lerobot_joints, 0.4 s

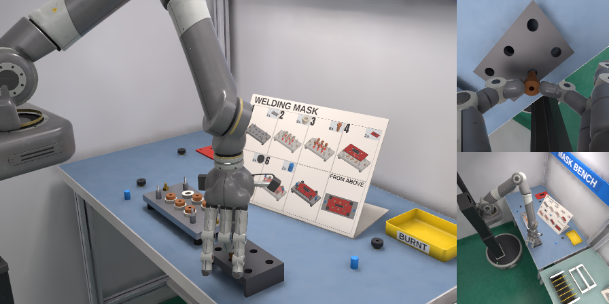R joints 15 52 -47 117 52 46 27, 336 -380 87, 1 -1 -100, -81 -59 0, 19, tips 0 -23 157, 30 102 174, 0 19 159, -30 105 171. Torso joints 893. Base. Camera -346 -1154 685, 62 70 -36, 74 -67 -3
{"j1.pos": 14.9, "j2.pos": 52.4, "j3.pos": -46.5, "j4.pos": 117.5, "j5.pos": 52.1, "j6.pos": 46.3, "j7.pos": 26.8, "grip.pos": 12, "thumb_x.pos": 0.0, "thumb_y.pos": -23.5, "thumb_z.pos": 156.9, "index_x.pos": 30.3, "index_y.pos": 102.0, "index_z.pos": 174.0, "middle_x.pos": 0.0, "middle_y.pos": 18.7, "middle_z.pos": 159.4, "ring_x.pos": -30.3, "ring_y.pos": 104.5, "ring_z.pos": 171.4, "t1.pos": 892.8, "forward.pos": 0.0, "left.pos": 0.0, "turn_left.pos": 0.0}

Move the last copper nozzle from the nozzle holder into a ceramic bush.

{"j1.pos": 7.2, "j2.pos": 44.4, "j3.pos": -47.5, "j4.pos": 122.4, "j5.pos": 44.0, "j6.pos": 44.9, "j7.pos": 21.8, "grip.pos": 2, "thumb_x.pos": 0.0, "thumb_y.pos": -9.4, "thumb_z.pos": 150.0, "index_x.pos": 30.3, "index_y.pos": 107.4, "index_z.pos": 170.7, "middle_x.pos": 0.0, "middle_y.pos": -4.5, "middle_z.pos": 146.0, "ring_x.pos": -30.3, "ring_y.pos": 95.3, "ring_z.pos": 176.2, "t1.pos": 892.7, "forward.pos": 0.0, "left.pos": 0.0, "turn_left.pos": 0.0}
